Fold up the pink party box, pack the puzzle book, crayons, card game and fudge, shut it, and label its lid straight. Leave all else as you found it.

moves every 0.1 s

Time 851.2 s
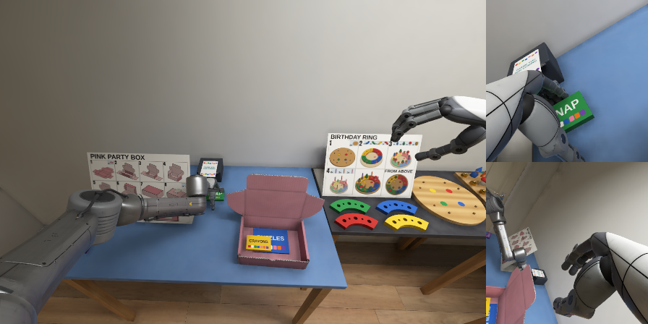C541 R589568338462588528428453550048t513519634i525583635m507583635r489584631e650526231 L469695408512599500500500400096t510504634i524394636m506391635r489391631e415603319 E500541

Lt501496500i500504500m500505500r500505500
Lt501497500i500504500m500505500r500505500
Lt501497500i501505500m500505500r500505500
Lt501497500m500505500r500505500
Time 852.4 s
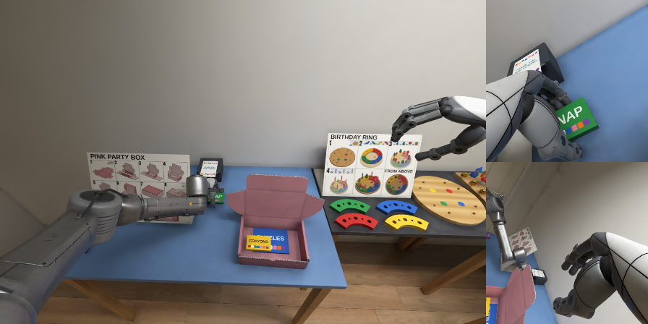C541 R589568338462588528428453550048t513519634i525583635m507583635r489584631e650526231 L469695408512599500500500400065t512492634i525411635m506410635r489410631e415603319 E500541

Lt501496500i500505500m500505500r500505500
Lt501496500i500505500m500505500r500505500
Lt501496500i500505500m500505500r500505500
Lt501495500i500505500m500505500r500505500
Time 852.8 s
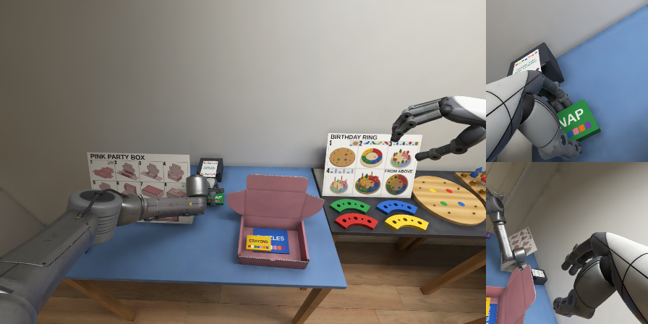C541 R589568338462588528428453550048t513519634i525583635m507583635r489584631e650526231 L469695408512599500500500400056t512488634i525416635m506416635r489416631e415603319 E500541

Lt500500499i500501500m500505500r500505500
Lt500495500i500502500m500501500r500501500
Lt501487499i499505499m500501499r500501500
Lt501480498i499509498m500502499r500502500
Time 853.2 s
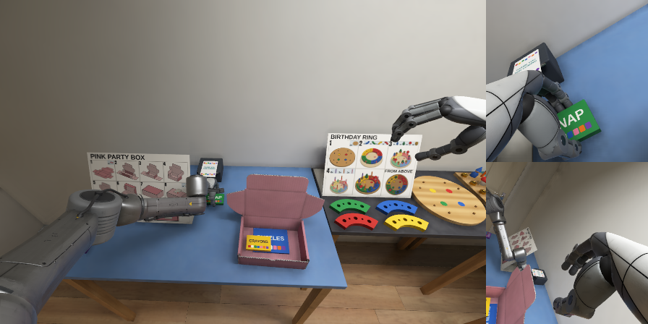C541 R589568338462588528428453550048t513519634i525583635m507583635r489584631e650526231 L469695408512599500500500400054t512487634i525418635m506416635r489417631e415603319 E500541

Lt501481498m500504499
Lt501481498i499511499m500506499
Lt501481498
Lt501481498
Lt501481498r500503499
L500499499t501481498
Lt501481498
Lt501481498
L499500499t501481498
Lt501481498
Lt501481498i500510498r500502500
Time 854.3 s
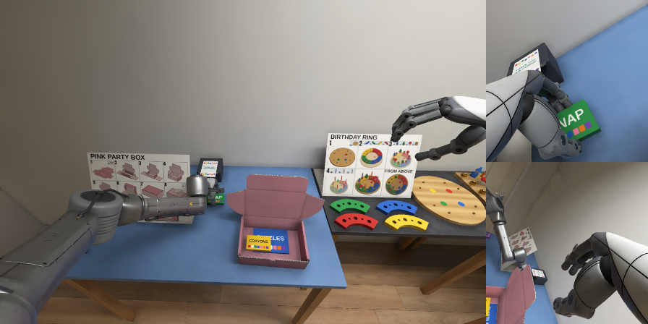C541 R589568338462588528428453550048t513519634i525583635m507583635r489584631e650526231 L469695408512599500500500400053t512487634i525418636m506417635r489417631e416603319 E500541

Lt501480498
Lt501480498
Lt501481498
Lt501481497
Lt501481497
Lt501481498
Lt501481498
L499499499t500481498
L499497499t500481498
L500494498t500481498
L500491498t500481498
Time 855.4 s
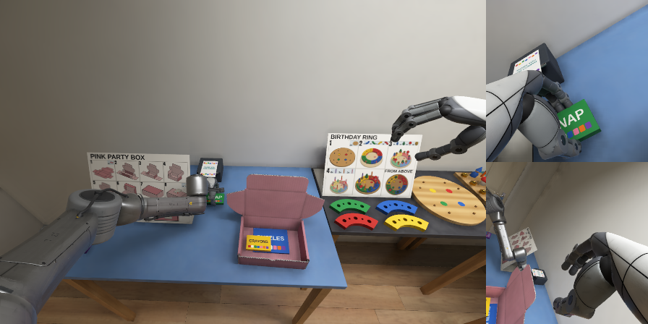C541 R589568338462588527428453550048t513519634i525583635m507583635r489584631e650526231 L469695407512599500500500400053t512487634i525418635m506417635r489417631e415602319 E500541

L499486498t500481498
L500477498t500481498
L499470499t500481498
L499468499t500481498
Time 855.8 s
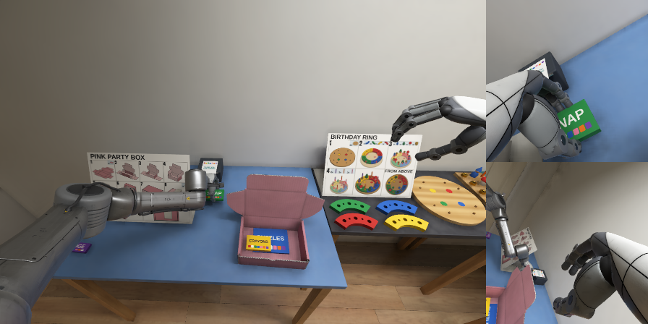C541 R589568338462588528428453550048t513519634i525583635m507583635r489584631e650526231 L469686407512599500500500400053t512487634i525418635m506417635r489417631e410597320 E500541

L498469498t500481497e489477507
L499467494t500481497e487476506
L499470487t500481498e484479502
L498477477500502500500t500481498
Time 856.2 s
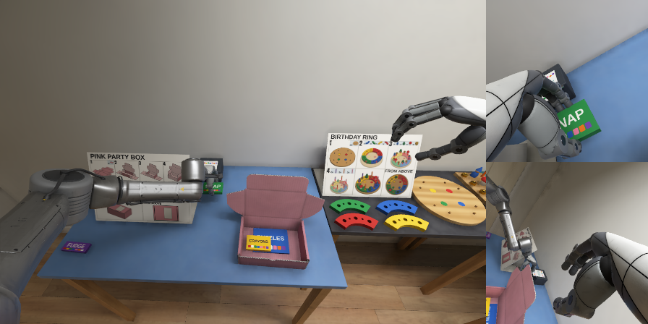C541 R589568338461588527428453550048t513519634i525583635m507583635r489584631e650526231 L469672405512599501500501400053t512487634i525418635m506417635r489417631e403588321 E500541

L496487469t500481498
L495494464499502500500t500481498
L496498461499502500500t500481498
L498498459499502499500t500481498e480500487
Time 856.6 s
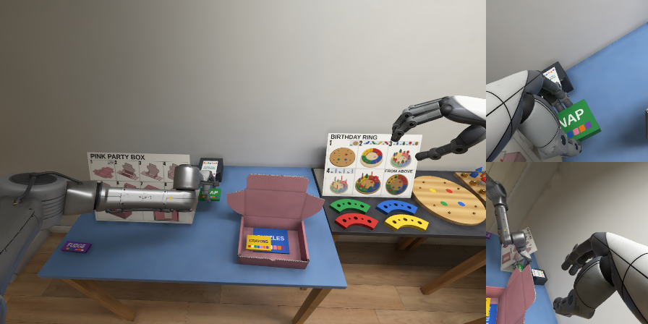C541 R589568338462588528428453550048t513519634i525583635m507583635r489584631e650526231 L468668390512599501497501400053t512487634i525418635m506417635r489417631e392587316 E500541

L498498458499502499500t500481498e481499487
L498497456499503500500t500481497e482500486
L498497454499503500500t500481497e483502485
L500498453t500481498e484503486
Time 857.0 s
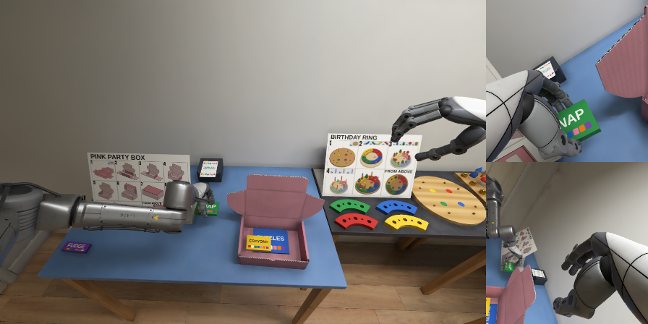C541 R589568338461588527428453550048t513519634i525583635m507583635r489584631e650526231 L467667372512599500494501400053t512487634i525418635m506417635r489417631e383587309 E500541

L504499455499502500500t500481498e490506489
L516499460499502500500t500481498e501510496
L529498468t500481498e513513505
L538498479t500481498e525515513
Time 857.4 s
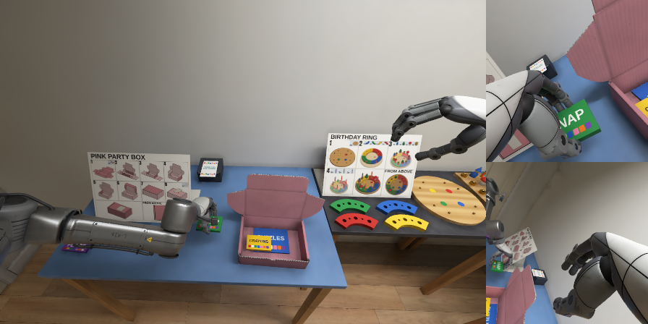C541 R589568339462588528428453550048t513519634i525583635m507583635r489584631e651526232 L474666356512599500492501400053t512487634i525418635m506417635r489417631e383591308 E500541

L543498488t500481498e533515517
L544498491500499500500t500481497e536514518
L542498491500499500500t500481497e538514517
L541499491t500481498e538514514
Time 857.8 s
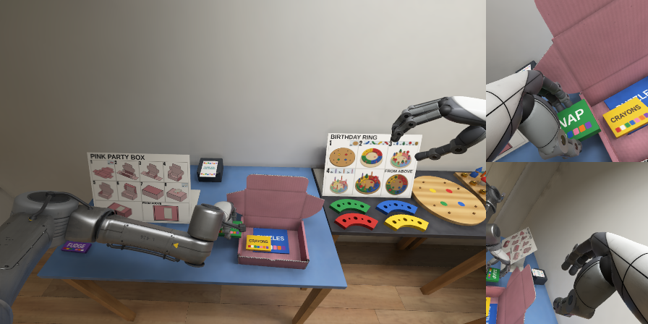C541 R589568338462588527428453550048t513519634i525583635m507583635r489584631e650526231 L492666351512599499493500400053t512487634i525418635m506417635r489417631e397597314 E500541

L541501492t500481498e540513512
L542502495500500500500t500481498e542512511
L541502498t500481498e542510510
L541501500t500481498e541508509
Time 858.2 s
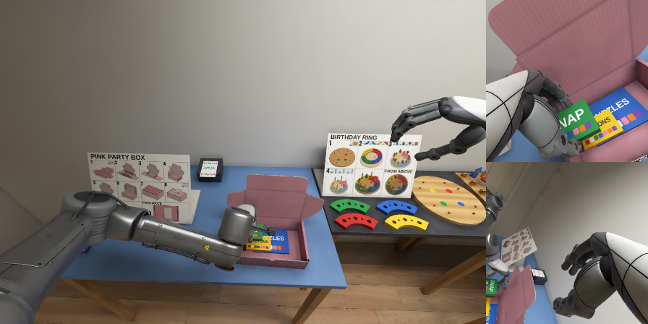C541 R589568338462588528428453550048t513519634i525583635m507583635r489584631e650526232 L511667349512599499493500400053t512487634i525418635m506417635r489417631e415603319 E500541

L539500500t500481498e539507507
L535499500t500481497e536505505
L533499500t500481497e534503503
L532499500t500481497e534503502
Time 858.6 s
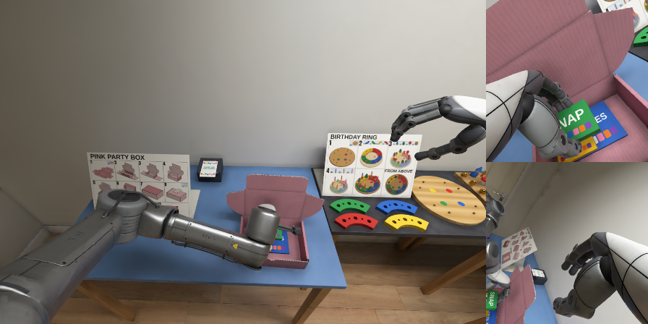C541 R589568338462588528428453550048t513519634i525583635m507583635r489584631e650526231 L527668349512599499493500400053t512487634i525418635m506417635r489417631e431605321 E500541

L531501500t500481498r500503499e534503501
L529506500t500481498e532504499
L524512500t500481498e528506496
L514519499t500481498e518509493
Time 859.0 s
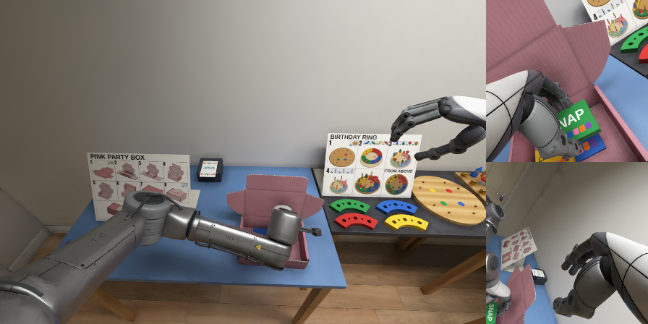C541 R589568338462588528428453550048t513519634i525583635m507583635r489584631e650526231 L540671350511599499493499400053t512487634i525418635m506417635r489417631e444607320 E500541

L504520499t500481498r500502500e509510493
L499511499t500481498e504506496
Lt500481497
Lt500481497
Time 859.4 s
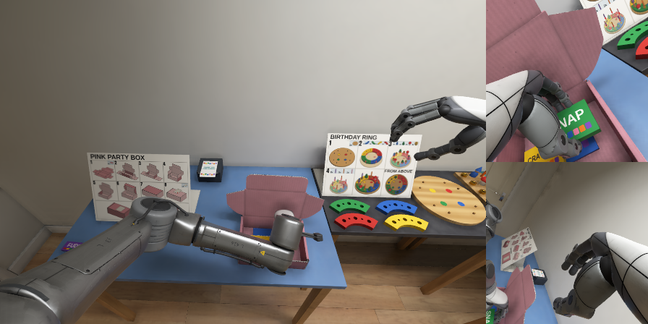C541 R589568338462588528428453550048t513519634i525583635m507583635r489584631e650526232 L542676350512599499493500400053t512487634i525418635m506417635r489417631e446609319 E500541

L499500499t500481498
L499502499t500481498
L499510499t500481498
L499517499500499500500t500481498
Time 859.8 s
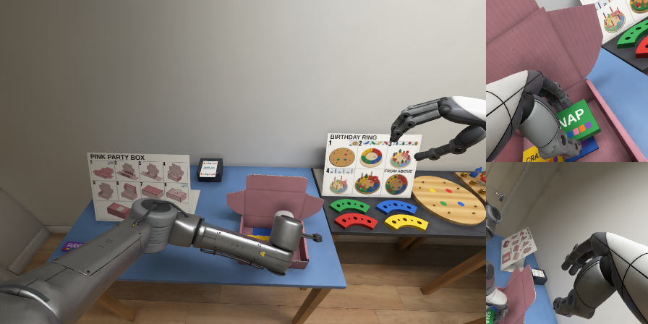C541 R589568338462588528428453550048t513519634i525583635m507583635r489584631e650526232 L541679350512599499493500400053t512487634i525418635m506417635r489417631e446611318 E500541

L498522499t500481498
L497524499t500481498e504510493
L497523499t500481497e505508494
L498518498t500481497e505507494
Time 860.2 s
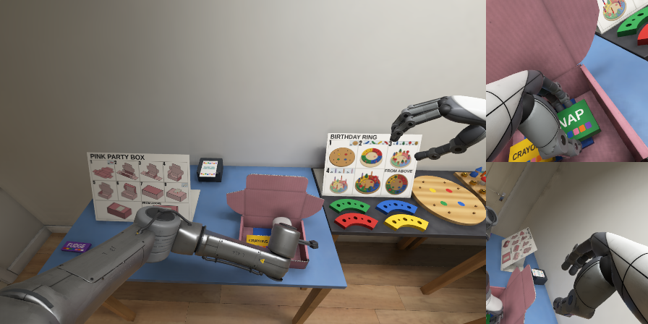C541 R589568338462588528428453550048t513519634i525583635m507583635r489584631e650526232 L541689350512599499494500400053t512487634i525418635m506417635r489417631e448615315 E500541

L499509498t500481497
Lt500481498
L499498499501499499500t500481498
Lt500481498
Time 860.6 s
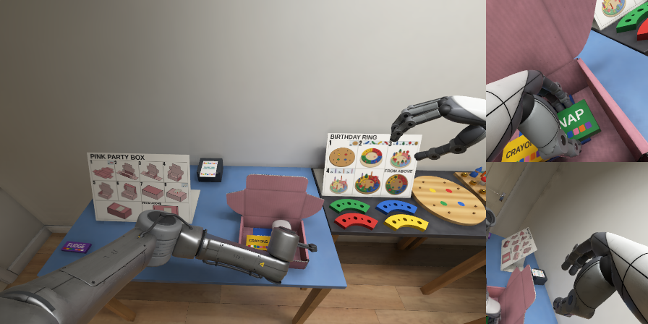C541 R589568338462588528428453550048t513519634i525583635m507583635r489584631e650526232 L541692350512599499495500400053t512487634i525418635m506417635r489417631e448616313 E500541

L499499500500500500500t500481498
Lt500481498
Lt500481498
Lt500481497
L499500498t500481497
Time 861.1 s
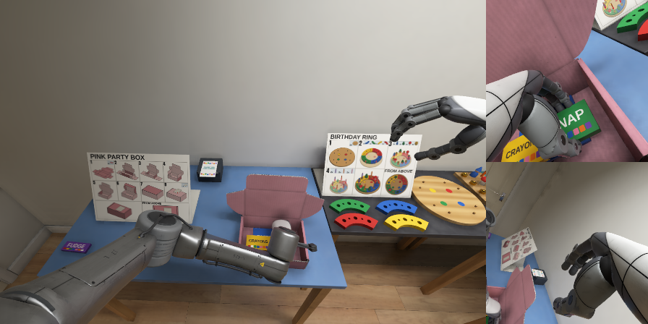C541 R589568338462588528428453550048t513519634i525583635m507583635r489584631e650526232 L541692350512599499495500400053t512487634i525418635m506417635r489417631e448616313 E500541

L499501498t500481498
L499501499t500481498
L498502499t500481498
L498502499t500481498
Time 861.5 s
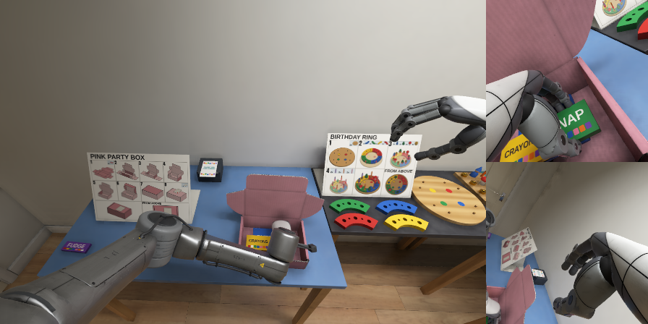C541 R589568338462588528428453550048t513519634i525583635m507583635r489584631e650526232 L541693350512599499495500400053t512487634i525418635m506417635r489417631e448617313 E500541

L499499499t500481498
Lt500481498
L499499499t500481498
Lt500481497i498510498
Lt500481497
Lt500481498
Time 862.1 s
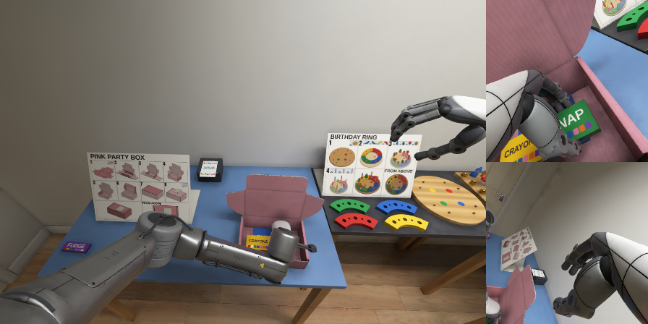C541 R589568338462588528428453550048t513519634i525583635m507583635r489584631e650526232 L541693350512599499495500400053t512487634i525418635m506417635r489417631e448617313 E500541

Lt499481498
Lt499481498
L498499499t499481498
Lt499481498
Lt499481498
Lt499481498
Lt499481498
Lt499483498i500509499m500505499
Lt499492500i500504500m500502500r500501500
Lt500501500i499500500m500499500r500499500
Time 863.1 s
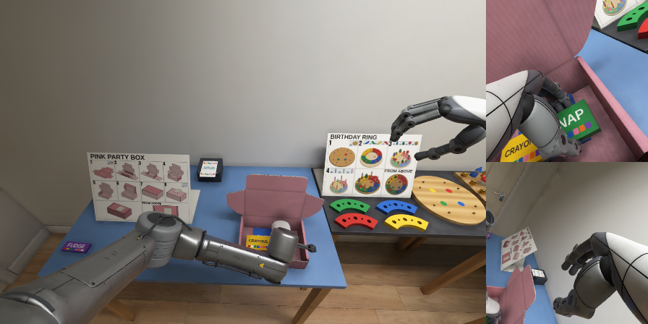C541 R589568338462588528428453550048t513519634i525583635m507583635r489584631e650526232 L541693350512599499495500400055t512488634i525417636m506417636r489416631e448617313 E500541

Li499500500
Li500499500m500499500r500499500
Lt500501500i500499500m500499500r500499500
Lt500501500i500498500m500498500r500498500
Lt499505500i500493500m500494500r500493500
Lt499504500i500492500m500493500r500493500
Lt500502500
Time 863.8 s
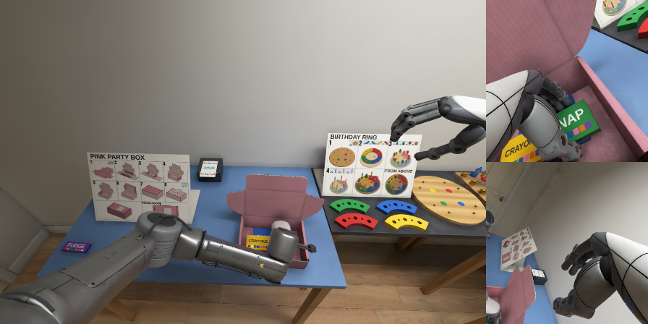C541 R589568338462588528428453550048t513519634i525583635m507583635r489584631e650526232 L541693350512599499495500400066t512493634i524410636m506411635r489409631e448617313 E500541

Lt500498500r500498500
Li501500500
hold
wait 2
L499489498
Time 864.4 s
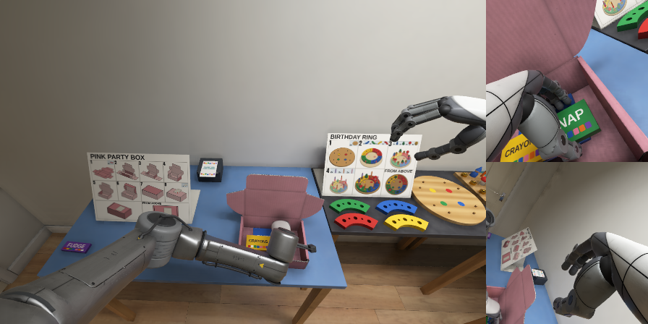C541 R589568338462588528428453550048t513519634i525583635m507583635r489584631e650526232 L541693350512599499495500400067t512491634i525408636m506408635r489408631e448617313 E500541

L499476498
L499469498
L498467497e495486511
L495467497e493485512
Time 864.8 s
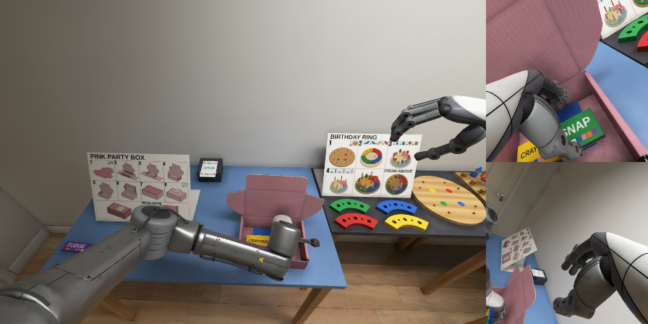C541 R589568338462588528428453550048t513519634i525583635m507583635r489584631e650526232 L540681349512599500495500400067t512491634i525408636m506408635r489408631e445613317 E500541

L492468498e490485511
L483473499
L476479498
L469486498
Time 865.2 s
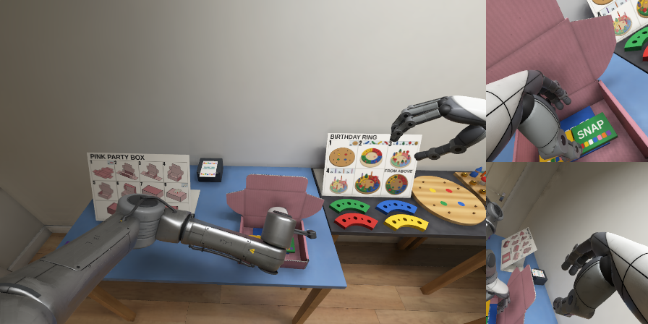C541 R589568338461588528428453550048t513519634i525583635m507583635r489584631e650526232 L534669348512599500495500400067t512491634i525408636m506408635r489408631e437608320 E500541

L466494498e469494501
L464498498e467494499
L462498498e465494497
L462498497500501500500e464494495
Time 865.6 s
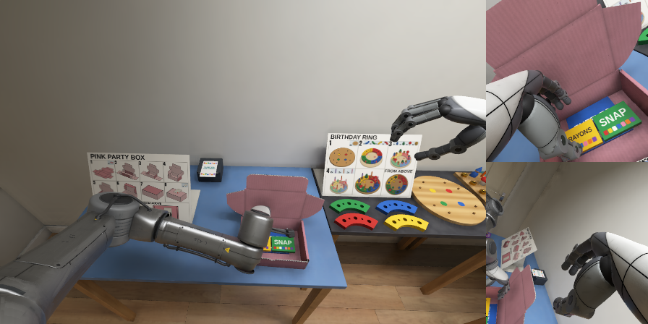C541 R589568338462588528428453550048t513519634i525583635m507583635r489584631e650526231 L519667348512599500495500400067t512491634i525408636m506408635r489408631e422605319 E500541

L462499497e465494494
L460498496e464492492
L458497496e462490490
L457497495e461489488
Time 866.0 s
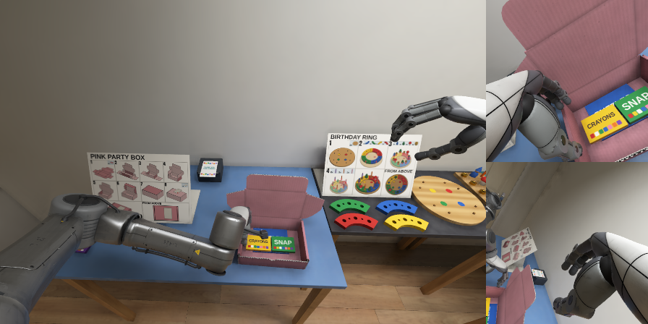C541 R589568338461588528428453550048t513519634i525583635m507583635r489584631e650526231 L502667347513599500494501400067t512491634i525408636m506408635r489408631e406602316 E500541

L456497494e461489486
L456498495e461487484
L456499496e463486483
L456500499e464484481
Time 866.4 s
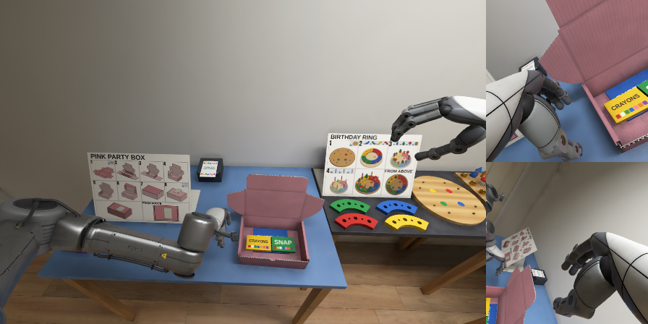C541 R589568338462588528428453550048t513519634i525583635m507583635r489584631e650526232 L483666345512599500494501400067t512491634i525408636m506408635r489408631e388597309 E500541

L455502501500501500500e465483480
L455502500e466482478
L454502500e468482477
L453501501e470480476
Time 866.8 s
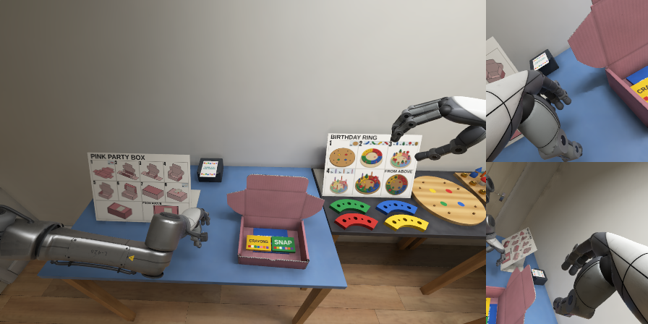C541 R589568339462588528428453550048t513519634i525583635m507583635r489584631e650526232 L464667346512599500493501400067t512491634i525408636m506408635r489408631e373589299 E500541

L452502501e471480475
L451501501500501500500e473479475
L451502499e475479474
L451502499e479479474
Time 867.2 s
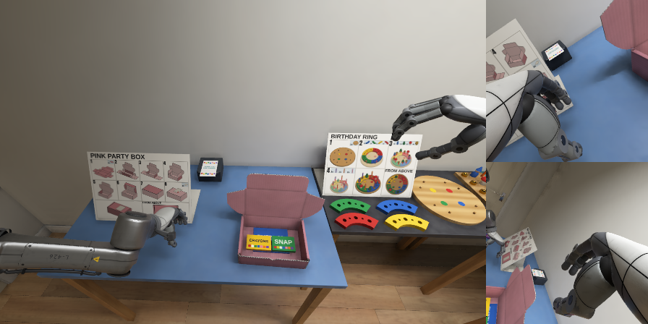C541 R589567339462588528428453550048t513519634i525583635m507583635r489584631e651526232 L443667347512599500492501400067t512491634i525408636m506408635r489408631e361579288 E500541

L451502499
L452503498
L453502498500501500500
L453501499
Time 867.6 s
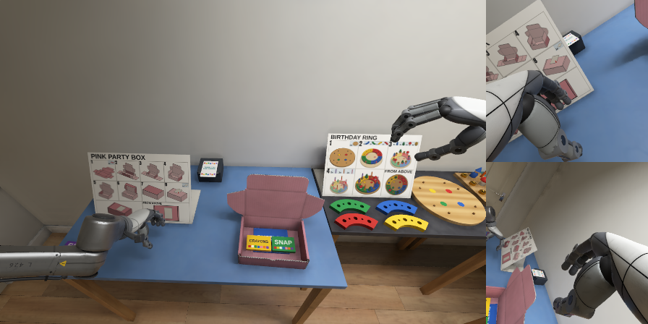C541 R589568339462588528428453550048t513519634i525583635m507583635r489584631e651526232 L422669347512599499491501400067t512491634i525408636m506408635r489408631e354572276 E500541

L452502499e490484481
L454502500e492486484
L457502500
L459501501500500500500
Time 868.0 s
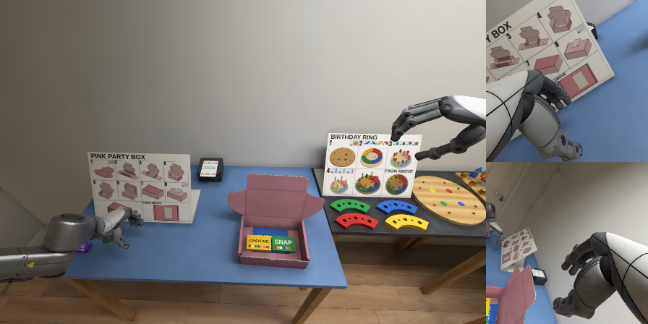C541 R589568339462588528428453550048t513519634i525583635m507583635r489584631e651526232 L402670347512599499490501400067t512491634i525408636m506408635r489408631e350566268 E500541

L460501501
L460501502
L459501501500501500500
L459500500
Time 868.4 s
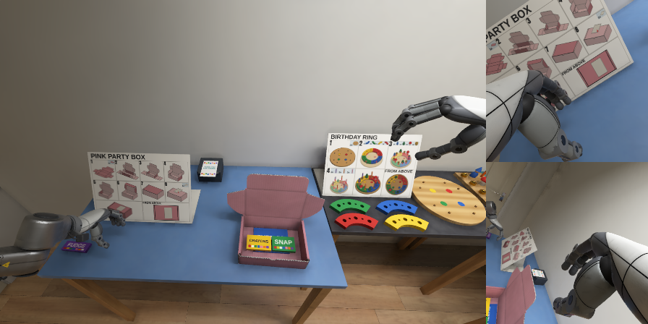C541 R589568339462588528428453550048t513519634i525583635m507583635r489584631e651526232 L385671348512599499489500401067t512491634i525408636m506408635r489408631e348564263 E500541

L460499499
L463501498
L465504498
L467507499
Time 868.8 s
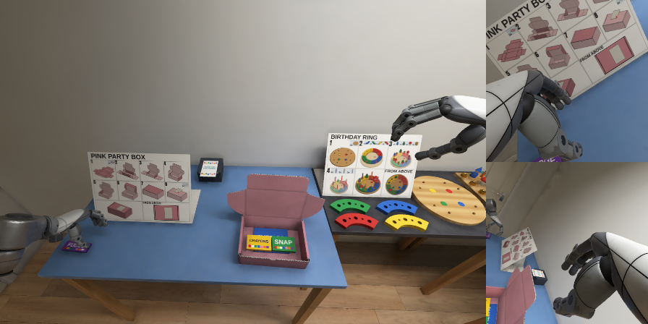C541 R589568339462588528428453550048t513519634i525583635m507583635r489584631e651526232 L368671348513599499489500401067t512491634i525408636m506408635r489408631e348565259 E500541

L467509500
L468511501
L470512502
L471513501
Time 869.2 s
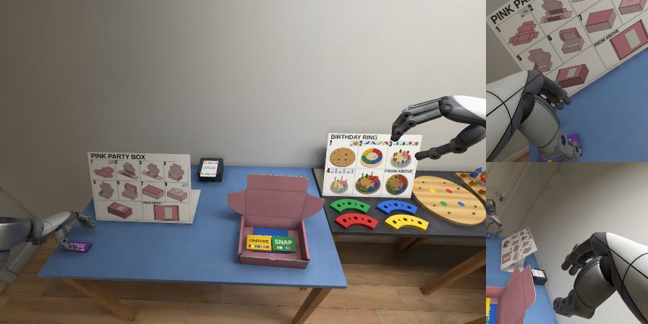C541 R589568339462588528428453550048t513519634i525583635m507583635r489584631e651526232 L354677349513599499489500401067t512491634i525408636m506408635r489408631e348571259 E500541

L471513501
L472514501e506524505
L474514501e507524506
L483509499e506515506
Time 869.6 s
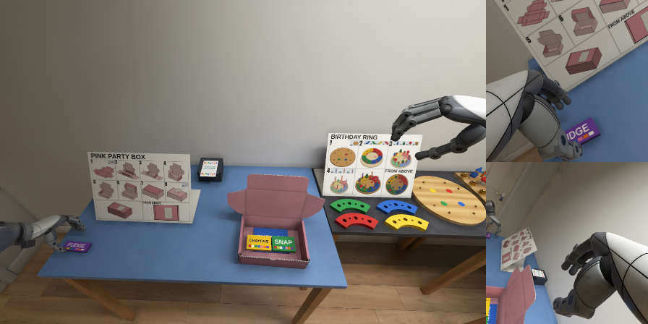C541 R589568339462588528428453550048t513519634i525583635m507583635r489584631e651526232 L342683350513599499489500401067t512491634i525408636m506408635r489408631e351580261 E500541

L494502500e503506503
Le501502501
hold
hold
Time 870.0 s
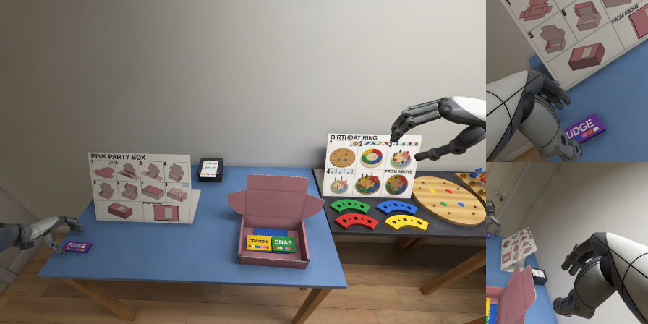C541 R589568339462588528428453550048t513519634i525583635m507583635r489584631e651526232 L340684350512599499489500401067t512491634i525408636m506408635r489408631e351582261 E500541

hold
hold
L501499499
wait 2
L501505499m500501500r500501500
